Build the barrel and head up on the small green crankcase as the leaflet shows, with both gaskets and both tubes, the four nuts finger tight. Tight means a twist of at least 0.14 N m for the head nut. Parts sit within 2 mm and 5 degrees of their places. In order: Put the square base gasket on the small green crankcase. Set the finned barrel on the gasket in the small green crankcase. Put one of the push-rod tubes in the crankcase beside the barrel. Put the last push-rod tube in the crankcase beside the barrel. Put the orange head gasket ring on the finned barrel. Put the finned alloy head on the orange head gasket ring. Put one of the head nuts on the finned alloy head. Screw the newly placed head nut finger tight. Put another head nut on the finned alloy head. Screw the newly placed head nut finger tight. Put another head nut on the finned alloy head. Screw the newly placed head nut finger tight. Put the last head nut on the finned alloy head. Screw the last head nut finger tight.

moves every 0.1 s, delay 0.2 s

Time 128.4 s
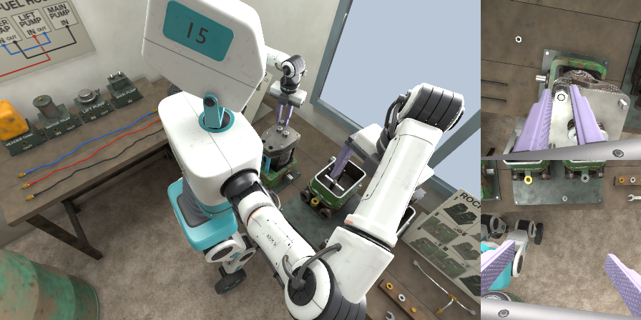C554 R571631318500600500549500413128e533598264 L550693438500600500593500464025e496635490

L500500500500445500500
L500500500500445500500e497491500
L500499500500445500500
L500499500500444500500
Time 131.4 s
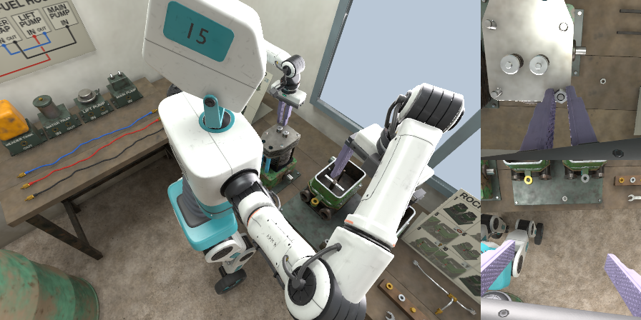C554 R571631318500600500549500413128e533598264 L550693438500600500438500579016e494625489

L499500500500554500500
L499500500500554500500
L499500500501553500500e502505500
L499500500501553500500
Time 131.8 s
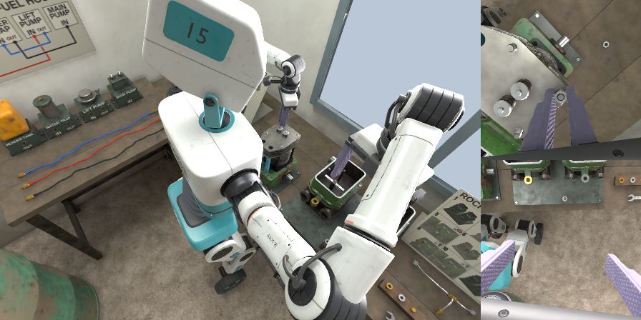C554 R571631318500600500549500413128e533598264 L550693438500600500514500599016e495629490

L499500501500553500500
L499500501500553500500
L499500501500553500500e501503500
L499500501500553500500
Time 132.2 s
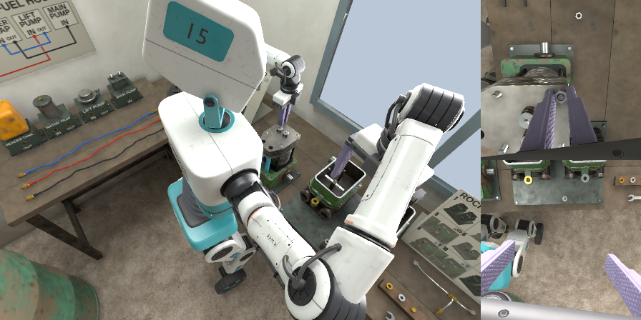C554 R571631318500600500549500413128e533599264 L550693438500600500581500559016e496632490

L499500501501553500500
L500500501501553500500
L500500501500554500500
L500500501500554500500
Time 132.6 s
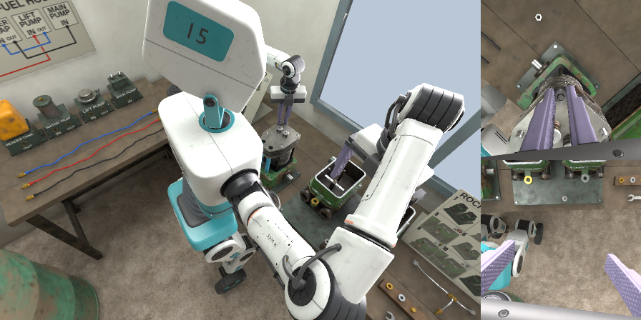C554 R571631318500600500549500413128e533598264 L550693438500600500598500482016e496634491

L500500501501553500500
L500500501501553500500e501503500
L500500501500553500500
L500500501500553500500
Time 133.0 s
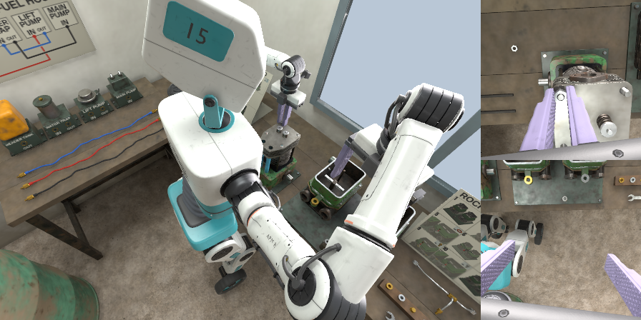C554 R571631318500600500549500413128e533599264 L550693438500600500555500417016e497637491

L500500501501553500500
L500500500500550500515
L500500500500531500509
hold
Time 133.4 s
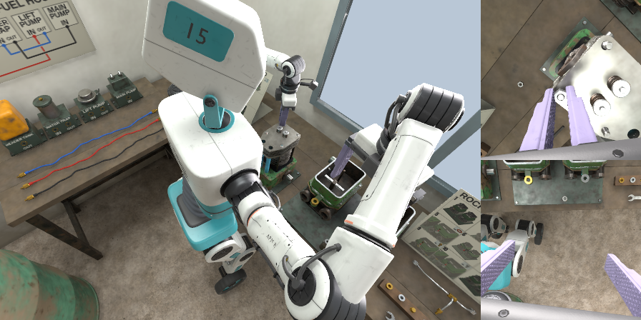C554 R571631318500600500549500413128e533599264 L550693438500600500479500402016e498640490

hold
L500500500500500500500
hold
hold
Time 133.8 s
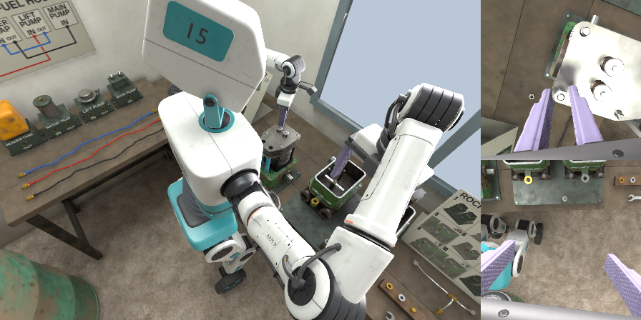C554 R571631318500600500549500413128e533599264 L550693438500600500462500408025e498640490

hold
L500500500500477500500e499495500
L500500500500454500500
L500500500500445500500
L500500500500445500500
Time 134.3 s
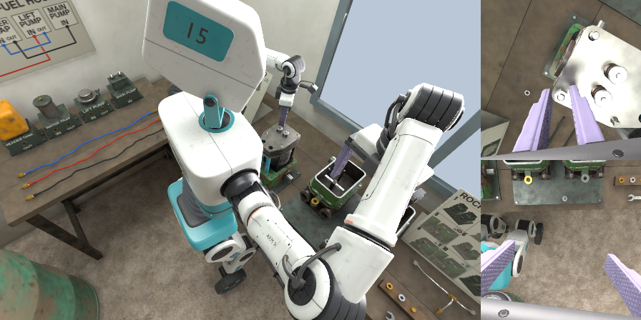C554 R571631318500600500549500413128e533598264 L550693438500600500505500400025e497638490

L500499500500445500500e498492500
L500500500500444500500
L500500500500444500500
L500500500500445500500
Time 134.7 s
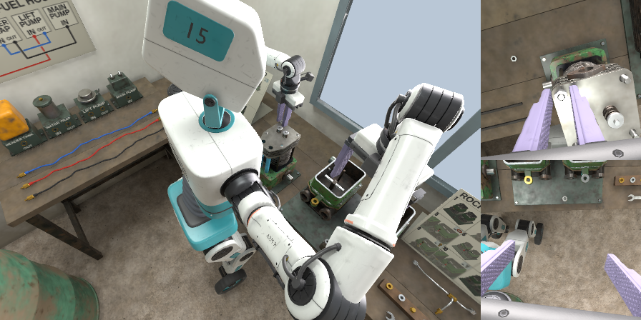C554 R571631318500600500549500413128e533598264 L550693438500600500578500437025e497636490

L500500500500445500500
L500500500500445500500e497491500
L500500500500445500500
L500499500500445500500
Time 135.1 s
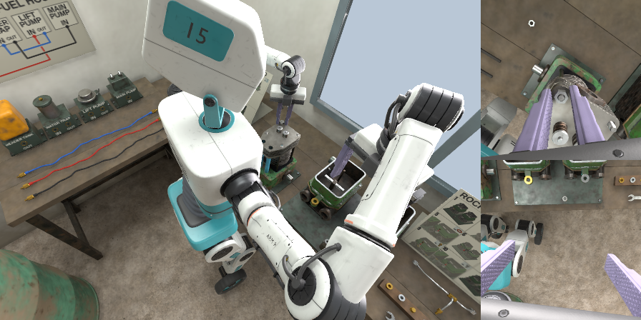C554 R571631318500600500549500413128e533599264 L550693438500600500600500505025e496633490

L500500500500445500500
L500500500500444500500
L500500500500444499500
L500500500500445499500e497490499
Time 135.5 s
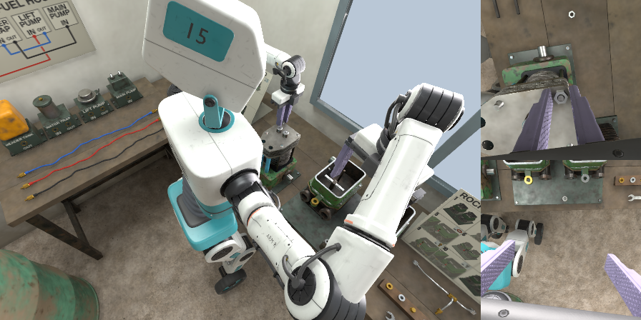C554 R571631318500600500549500413128e533599264 L550693438500600500555500584025e496630490

L500500500500445500500
L500500500500445500500
L500500500500445500500
L500500500500445500500
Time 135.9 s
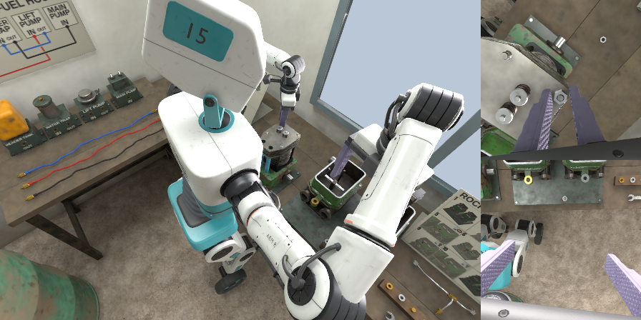C554 R571631318500600500549500413128e533598264 L550693438500600500485500599025e495627489

L500500500500445500500e499490497
L500500500500445500500
L500499500500444500500
L500500499500446500475
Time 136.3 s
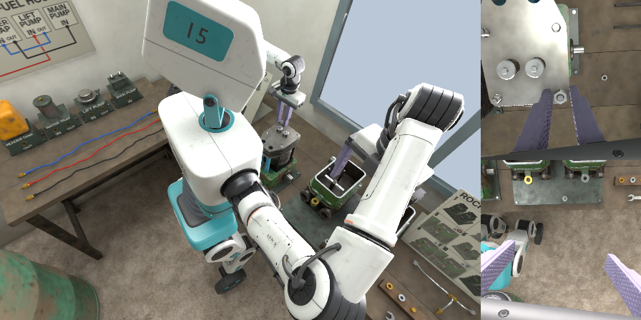C554 R571631318500600500549500413128e533598264 L550693438500600500417500555025e494623489

L500500500500456500500
L500500500500468500500
L500500500500483500500
hold
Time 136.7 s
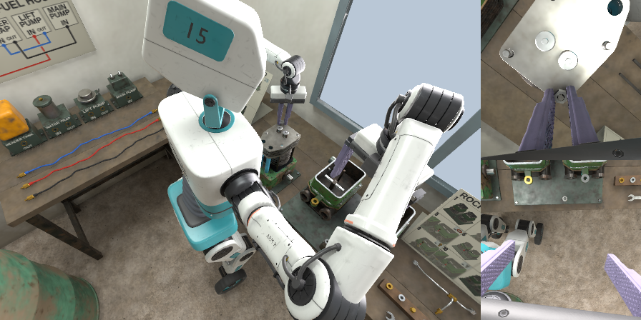C554 R571631318500600500549500413128e533598264 L550693438500600500401500489016e493620488

hold
hold
L500500500500500500500
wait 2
L500500500500522500500e500501500
L500500500500545500500
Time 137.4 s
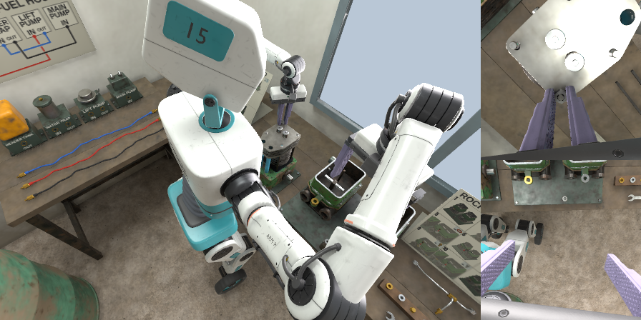C554 R571631318500600500549500413128e533598264 L550693438500600500401500487016e494620488

L500500500500553500500
L500500500500553500500
L500500500500553500500
L500500500500553500500e501506502
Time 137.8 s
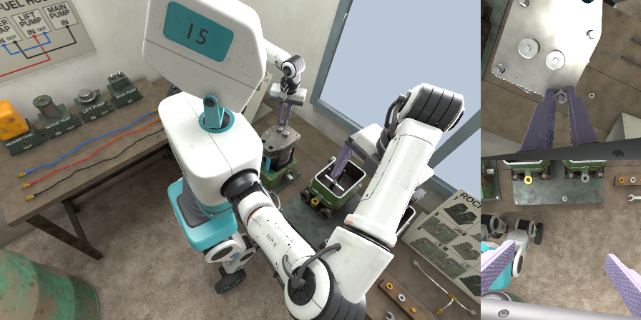C554 R571631318500600500549500413128e533599264 L550693438500600500418500557016e494624489

L500500500500553500500
L500500500500553500500
L500500500500553500500
L500500500500553500500
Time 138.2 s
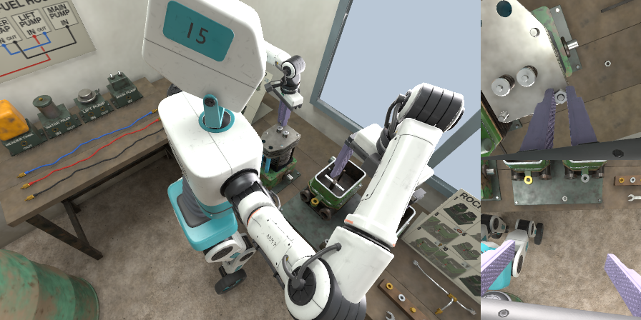C554 R571631318500600500549500413128e533598264 L550693438500600500484500599016e495627489

L500500500500554500500
L500500500500554500500e500504501
L500500500500553500500
L500500500500553500500
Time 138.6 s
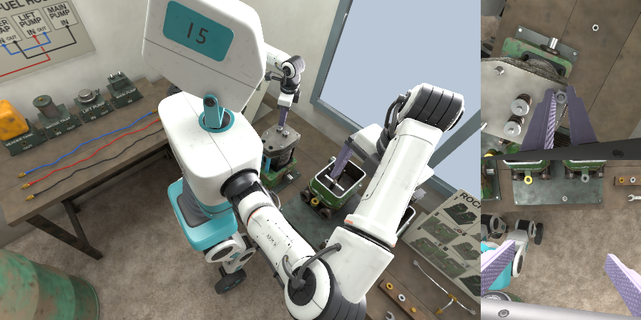C554 R571631318500600500549500413128e533599264 L550693438500600500552500585016e495630490

L500500500500553500500
L500500500500553500500
L500500500500553500500
L500500500500553500500e501503500
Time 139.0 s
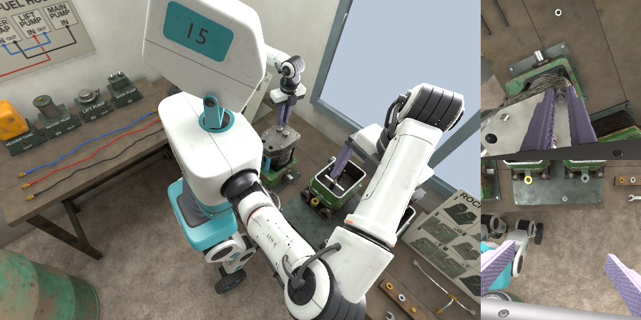C554 R571631318500600500549500413128e533599264 L550693438500600500598500522016e496633490

L500500500500553500500
L500500500500554500500
L500500500500554500500
L500500500500553500500
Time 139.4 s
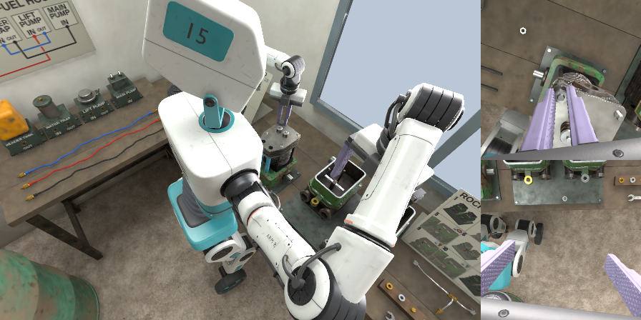C554 R571631318500600500549500413128e533599264 L550693438500600500577500437016e497636491

L500500500500553500500
L500500500500553500500e501503500
L500500500500553500500
L500500500500550500515
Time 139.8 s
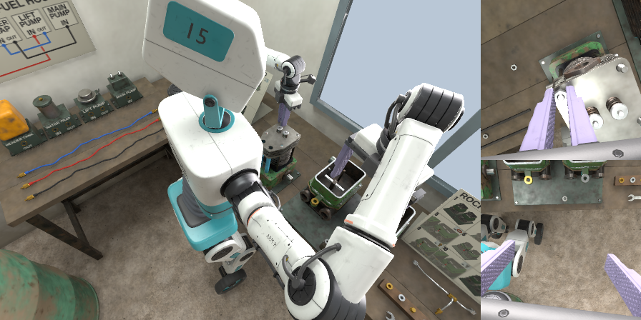C554 R571631318500600500549500413128e533598264 L550693438500600500508500400016e497638490

L500500500500531500509
L500500500500511500500
hold
hold
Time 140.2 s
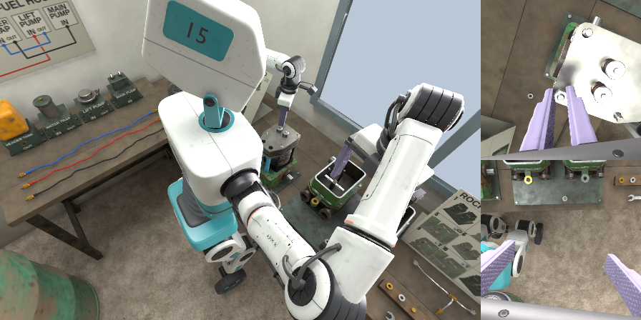C554 R571631318500600500549500413128e533598264 L550693438500600500461500408016e498640490

hold
hold
hold
L500500500500477500500
L500500500500453500500
